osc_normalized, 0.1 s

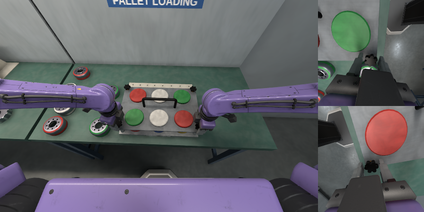R 352 -190 102, 0 0 -100, 100 -6 0, 47. L 367 194 108, 0 0 -100, -97 23 0, 47. Base. Head 0 57. Camera 120 0 646, 54 0 -84, 0 -100 0

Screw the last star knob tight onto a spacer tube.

[0.000, 0.000, 0.000, 0.000, -0.001, 0.308, 0.01, 0.000, 0.000, 0.000, -0.002, -0.002, 0.243, 0.01, 0.000, 0.000, 0.000, 0.000, 0.000]
